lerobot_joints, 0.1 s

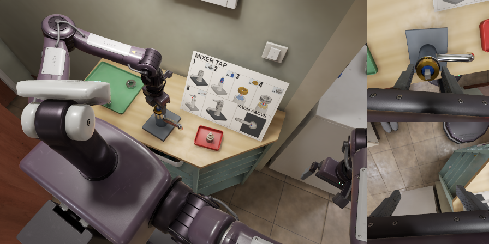R joints 2 119 -3 105 -81 27 106, 379 -484 326, 0 0 -100, 0 100 0, 110. L joints 101 42 -115 113 -71 1 -29, 421 167 148, 0 0 -100, -16 -99 0, 53. Torso joints 848. Base. Camera 12 -248 1052, 39 28 -88, 55 -84 -2
{"right_j1.pos": 2.5, "right_j2.pos": 118.5, "right_j3.pos": -3.3, "right_j4.pos": 104.9, "right_j5.pos": -81.5, "right_j6.pos": 27.3, "right_j7.pos": 105.6, "right_grip.pos": 100, "left_j1.pos": 101.2, "left_j2.pos": 42.2, "left_j3.pos": -114.7, "left_j4.pos": 113.4, "left_j5.pos": -71.1, "left_j6.pos": 1.0, "left_j7.pos": -29.4, "left_grip.pos": 48, "t1.pos": 847.7, "forward.pos": 0.0, "left.pos": 0.0, "turn_left.pos": 0.0}

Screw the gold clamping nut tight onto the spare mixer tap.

{"right_j1.pos": 2.4, "right_j2.pos": 118.3, "right_j3.pos": -3.4, "right_j4.pos": 105.0, "right_j5.pos": -81.3, "right_j6.pos": 27.1, "right_j7.pos": 105.6, "right_grip.pos": 100, "left_j1.pos": 98.9, "left_j2.pos": 42.6, "left_j3.pos": -112.2, "left_j4.pos": 112.9, "left_j5.pos": -72.6, "left_j6.pos": -0.1, "left_j7.pos": -4.8, "left_grip.pos": 48, "t1.pos": 849.3, "forward.pos": 0.0, "left.pos": 0.0, "turn_left.pos": 0.0}
